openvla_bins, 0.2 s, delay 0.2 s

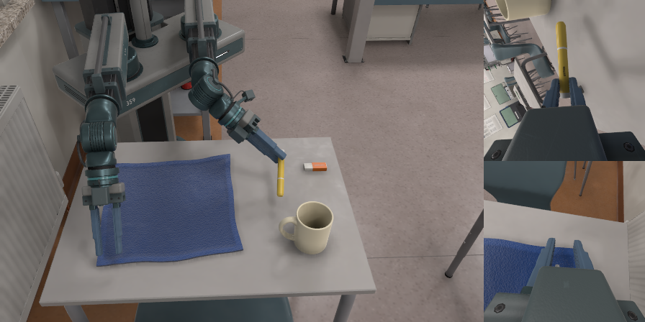R -283 187 902, 8 100 3, -99 8 -9, 29. L 91 -11 1062, 74 64 20, -51 34 79, 15. Camera 1565, 0 -73 -69

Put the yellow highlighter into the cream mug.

128 128 128 128 128 128 92 126 124 97 160 147 99 1
